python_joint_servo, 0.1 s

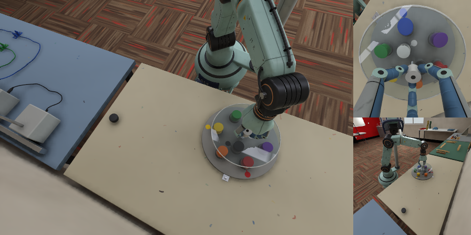R joints -45 10 86 -11 75 19, 373 315 108, 0 -1 -100, 88 47 0, 24, tips 0 -18 146, 18 12 146, -18 11 146. Torso joints 57. Base. Camera 671 265 703, -31 -28 -91, -57 82 -6
arm.servo_j([-0.787, 0.167, 1.502, -0.184, 1.311, 0.336])
arm.gripper.move(0.024)
arm.move_thumb(0.000, -0.018, 0.146)
arm.move_index(0.018, 0.012, 0.146)
arm.move_middle(-0.018, 0.011, 0.146)
torso.move(0.057)
base.move(0.000, 0.000, 0.000)

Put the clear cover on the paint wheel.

arm.servo_j([-0.785, 0.169, 1.513, -0.184, 1.297, 0.336])
arm.gripper.move(0.009)
arm.move_thumb(0.000, -0.002, 0.138)
arm.move_index(-0.004, 0.002, 0.135)
arm.move_middle(0.004, 0.000, 0.134)
